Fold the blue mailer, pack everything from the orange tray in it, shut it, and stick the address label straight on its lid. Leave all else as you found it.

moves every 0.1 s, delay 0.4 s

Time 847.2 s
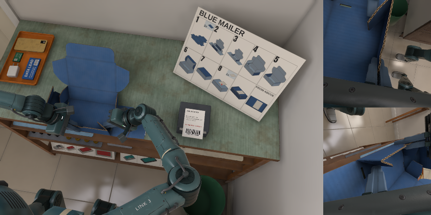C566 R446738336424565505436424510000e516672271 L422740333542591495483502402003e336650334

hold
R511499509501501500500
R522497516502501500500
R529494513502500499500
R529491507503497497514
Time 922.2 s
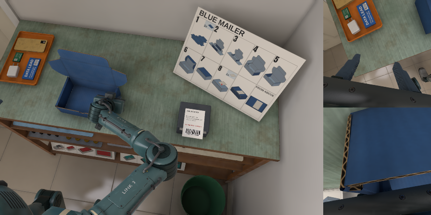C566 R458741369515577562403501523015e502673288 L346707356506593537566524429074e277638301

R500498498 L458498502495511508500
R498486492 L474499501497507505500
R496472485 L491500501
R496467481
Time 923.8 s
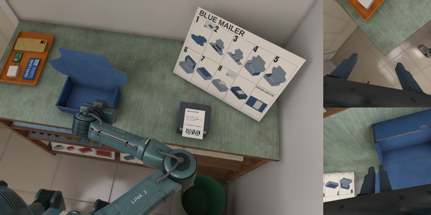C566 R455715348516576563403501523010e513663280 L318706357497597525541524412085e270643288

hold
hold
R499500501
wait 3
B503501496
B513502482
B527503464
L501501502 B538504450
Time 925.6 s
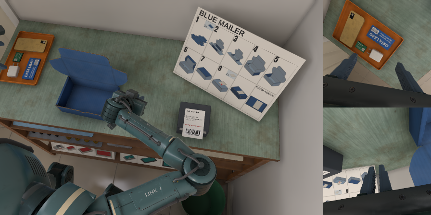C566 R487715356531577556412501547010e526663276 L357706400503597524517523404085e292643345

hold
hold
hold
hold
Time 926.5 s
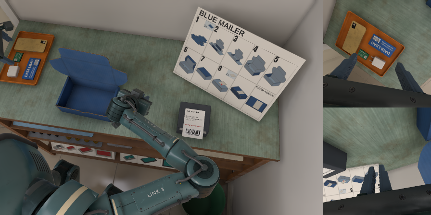C566 R488715356532576556412501548010e526663275 L358706402504597524516523404085e295642348

L497517532494507502500
L497519531494507502500
L496521530494507502500
L496524529495506502500
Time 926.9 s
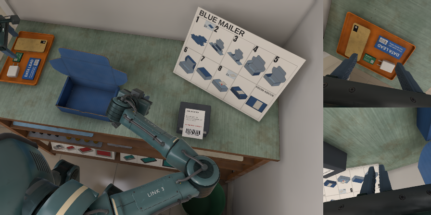C566 R488715356532576556412501548010e526663275 L356714415503599513504512401082e305641358

L497527527497505501500
L498531521498503501503
L499532514
L500521507501500500496
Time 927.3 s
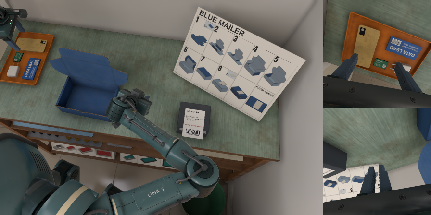C566 R488715356532576556412501548010e526663275 L354722429501600502493502400082e319645368

L500507502501500500500
hold
hold
hold
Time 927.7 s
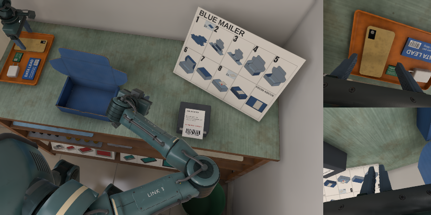C566 R488715356532576556412501548010e526664275 L354736437500600499490499401085e330653372

hold
hold
L499509500
L499518501
L499514501
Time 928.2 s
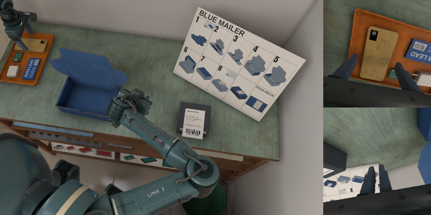C566 R488715356532576556412501548010e526663275 L354736437500600500490500401081e330653372

L500505500
hold
hold
hold
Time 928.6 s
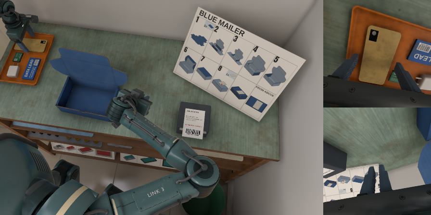C566 R488715356532576556412501548010e526664275 L354741437500600500490500401081e332656372

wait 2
L500502500
L500503500
L501504499
L500503500
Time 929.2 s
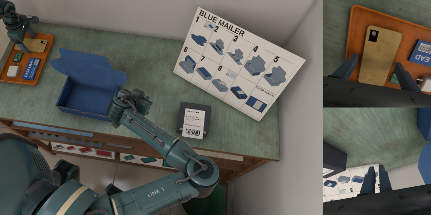C566 R488715356532576556412501548010e526663275 L354741437500600500490500401081e331656372

L500503500
L500503500
L500504500
L500504500
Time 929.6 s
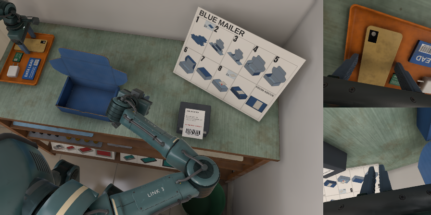C566 R488715356532576556412501548010e526663275 L354743437500600500490500401081e332657372

L500503500
L500503499
L500500500
hold
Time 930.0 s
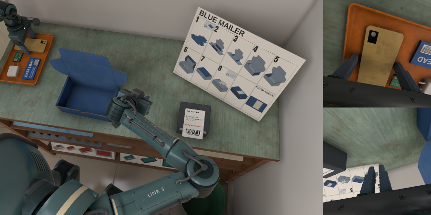C566 R488715356532576556412501548010e526663275 L354744437500600500490500401081e332658372

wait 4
L500500500500500500493
L500500499
L500500499500500500493
L500500500500500500493
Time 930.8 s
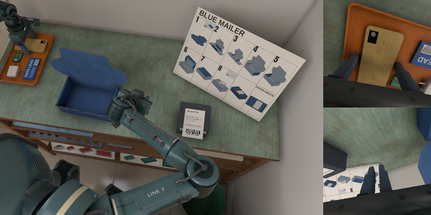C566 R488715356532576556412501548010e526663275 L354744437500600500490500401081e332658372

L500500500500500500493
L500500500500500500493
hold
L500500500500500500493
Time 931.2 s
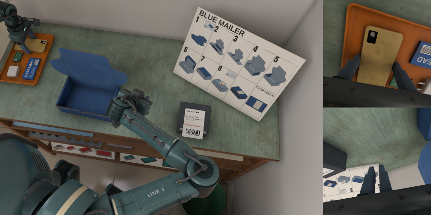C566 R488715356532576556412501548010e526663275 L354744437500600500490500401068e332658372

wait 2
L500494500
L499487500
L499480500
L500475498
L500471490
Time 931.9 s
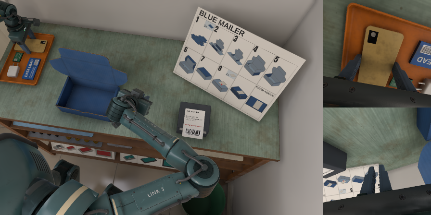C566 R488715356532576556412501548010e526664275 L354743437500600500489500401067e332657372

L499471481
L499476472500501500500
L500482467
L500486464499502500500
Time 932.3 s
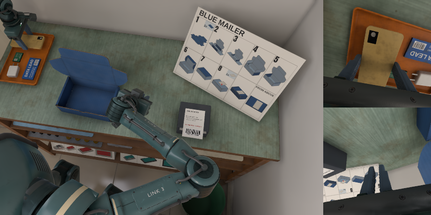C566 R488715356532576556412501548010e526663275 L353733435500600500489500401067e326651371

L500488462
L500490461500502500500
L501492461
L502494461499502500500
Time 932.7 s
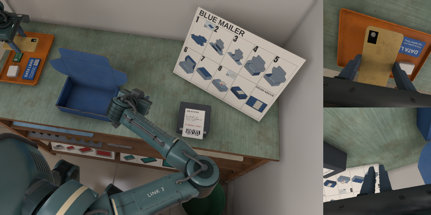C566 R488715356532576556412501548010e526663275 L353724421499600500488500401067e312645364

L502496462499502500500
L503497463
L504498463499502500500
L508499464499503500500
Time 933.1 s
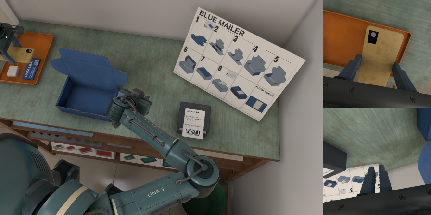C566 R488715356532576556412501548010e526663275 L354721404499600500485500401067e301644355

L512500465e495499494
L518501467500502500500
L524500471
L530501476499502500500
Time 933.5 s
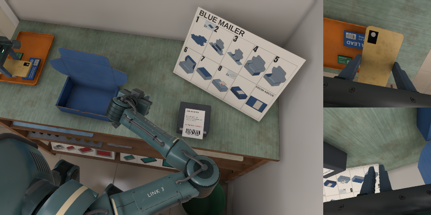C566 R488715356532576556412501548010e526663275 L356720388499600500482500402067e295646349

L534500482e525492523
L537500488500501500500
L538499492
L539500494500501499500
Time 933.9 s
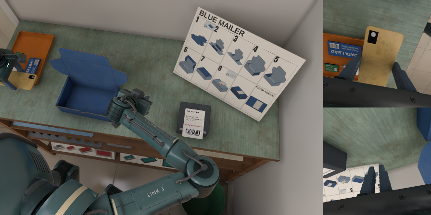C566 R488715356532576556412501548010e526663275 L366720375499600500479500402067e298645353

L539499496
L537500496500501500500e537495519
L537500495
L537501495
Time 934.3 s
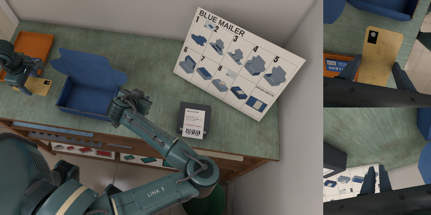C566 R488715356532576556412501548010e526663275 L383721371499600500478500402067e312642364

L538501495
L538501494
L539500493e538499508
L539500493
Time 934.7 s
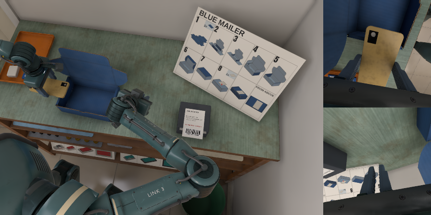C566 R488715356532576556412501548010e526664275 L399721369499600500477500403067e329640372

L539502493
L537506494
L534507495
L521505497
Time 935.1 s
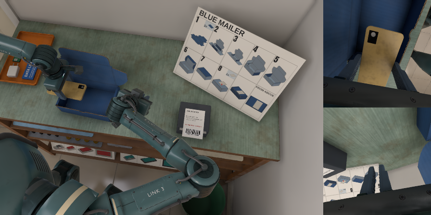C566 R488715356532576556412501548010e526663275 L416721367499600500477500403067e347641375

hold
hold
hold
hold
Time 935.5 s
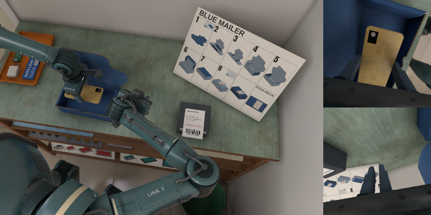C566 R488715356532576556412501548010e526663275 L430724365499600500477500403067e361644375

hold
L500508500
L500517500e503506500
L500521500
L500520500
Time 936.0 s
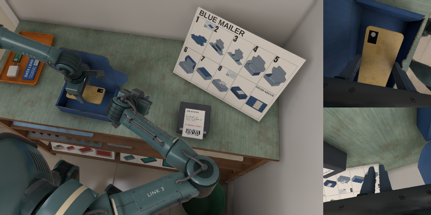C566 R488715356532576556412501548010e526663275 L430724365499600500477500403067e360644376

L500519500
L500519500
L499519500
L499518500
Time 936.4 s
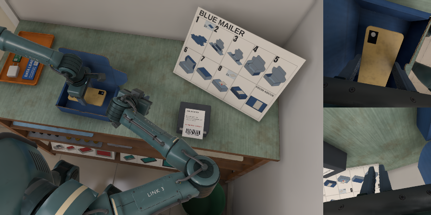C566 R488715356532576556412501548010e526663275 L430731365499600500477500403067e362648375

L500511500
hold
hold
hold
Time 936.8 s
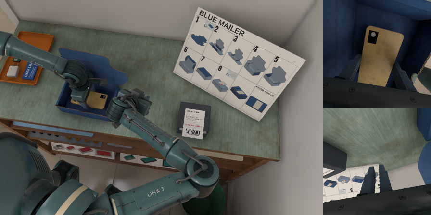C566 R488715356532576556412501548010e526663275 L430740365499600500477500403067e364653375

L499500500
L499501500
L500502500
L501503501
L500503500
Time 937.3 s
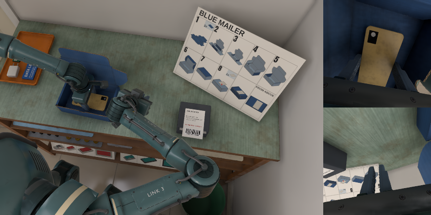C566 R488715356532576556412501548010e526663275 L430742365499600500477500403067e364653375

L500502500
L500502500
L500503500
L500503500
